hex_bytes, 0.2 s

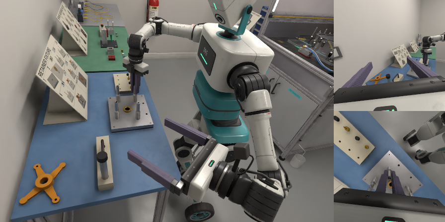R -97 608 874, 0 100 0, 79 0 -61, 15. L 8 365 329, -81 7 58, 58 -2 81, 128. Base. Camera 709, 7 64 76, 99 -11 0

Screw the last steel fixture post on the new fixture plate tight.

800800800802800D41FF0800800800800800800000800800800
